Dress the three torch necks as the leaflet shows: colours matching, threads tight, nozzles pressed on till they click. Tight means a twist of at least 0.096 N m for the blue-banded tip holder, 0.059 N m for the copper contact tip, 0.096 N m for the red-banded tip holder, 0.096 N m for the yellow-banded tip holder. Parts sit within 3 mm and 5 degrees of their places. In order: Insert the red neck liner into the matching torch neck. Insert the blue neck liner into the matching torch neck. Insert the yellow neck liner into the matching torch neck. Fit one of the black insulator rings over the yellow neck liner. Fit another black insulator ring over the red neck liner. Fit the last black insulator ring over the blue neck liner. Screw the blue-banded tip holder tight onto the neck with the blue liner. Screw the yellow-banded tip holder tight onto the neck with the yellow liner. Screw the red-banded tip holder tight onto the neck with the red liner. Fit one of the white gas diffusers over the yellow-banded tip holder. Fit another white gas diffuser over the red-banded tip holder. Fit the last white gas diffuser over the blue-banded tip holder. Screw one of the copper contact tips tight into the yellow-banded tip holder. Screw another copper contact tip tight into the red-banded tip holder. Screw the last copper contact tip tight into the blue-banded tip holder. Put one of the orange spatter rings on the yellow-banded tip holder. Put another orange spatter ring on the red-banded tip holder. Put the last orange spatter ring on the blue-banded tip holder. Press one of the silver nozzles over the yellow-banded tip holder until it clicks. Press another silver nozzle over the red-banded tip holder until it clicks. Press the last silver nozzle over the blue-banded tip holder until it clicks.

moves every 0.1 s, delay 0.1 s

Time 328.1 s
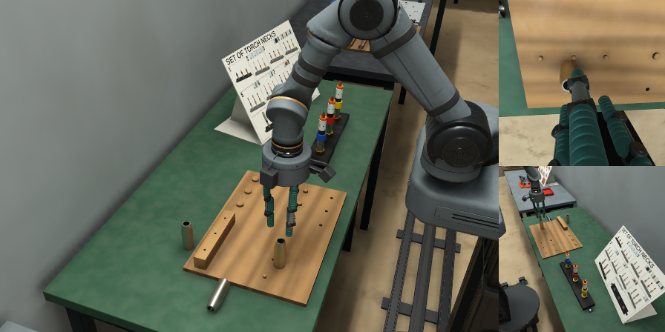C535 R525691463501600501463500593042e553565457

hold
R500500501
hold
R500502500
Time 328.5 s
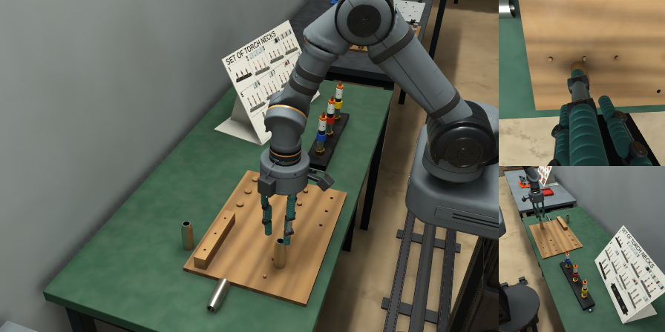C535 R524691462501600500463500593042e552566456

R499509501
R500517501
R500519501
R500516500
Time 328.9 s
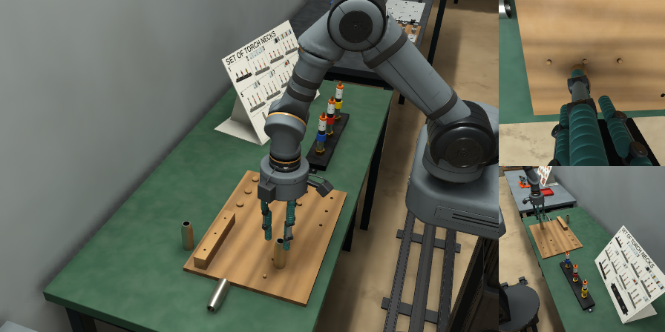C535 R524698462501600500463501593042e548570457

R500514500
R500514500
R500514500
R500512500
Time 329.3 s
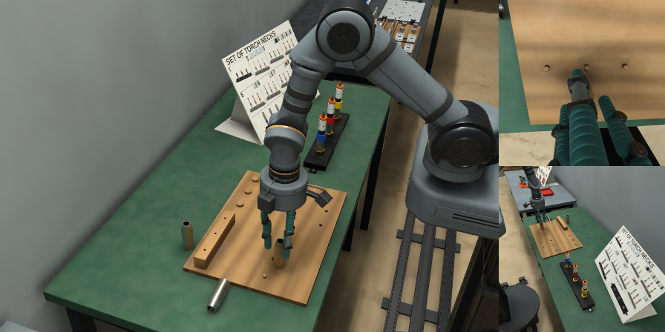C535 R524704462501600500463501593042e544575458

R500507500
R500502500500500500460
R500500500500500500460
R500500500500500500460
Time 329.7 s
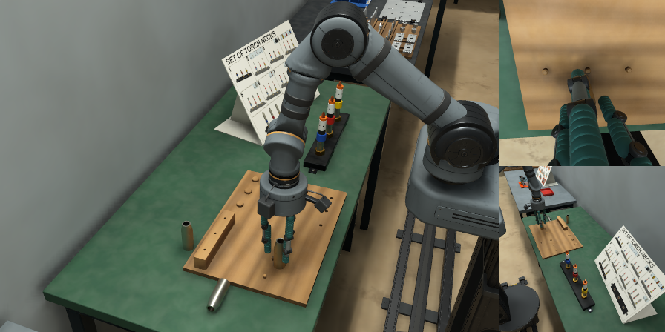C535 R524706462501600500463501593037e543576458

R500500500500500500462
hold
hold
hold
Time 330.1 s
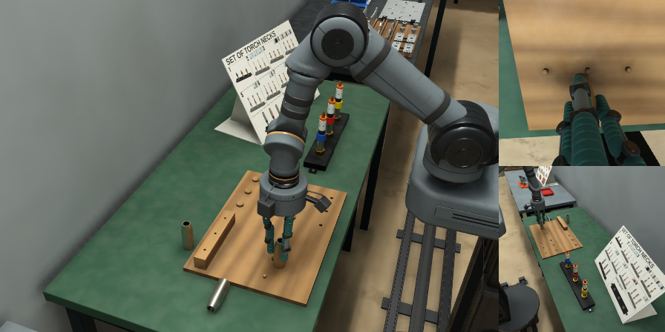C535 R524706462501600500463501593028e543576458

hold
R500483501
R502467506
R509464526
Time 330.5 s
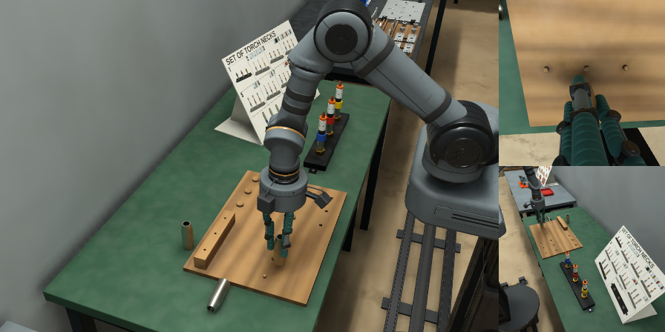C535 R524699463500600500463500593028e548571458

R517470548e523477529
R520476560e523482535
R521480562
R521482561
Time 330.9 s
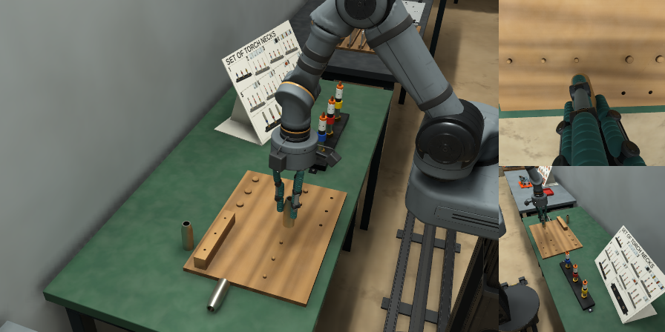C535 R532687486500600499463501593027e557562472

R521483562
R521483563
R521482563
R522482562
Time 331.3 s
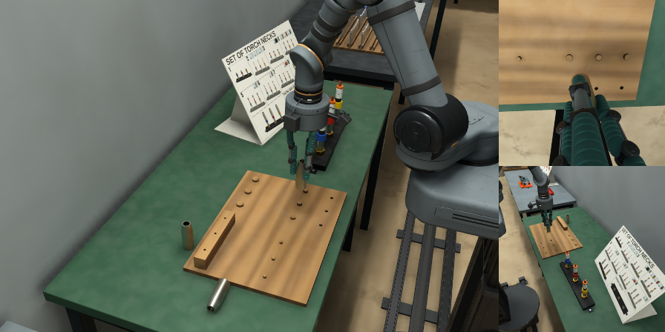C535 R541680513500600499462501593028e564558487

R521482561
R521482561
R521482561
R520482561
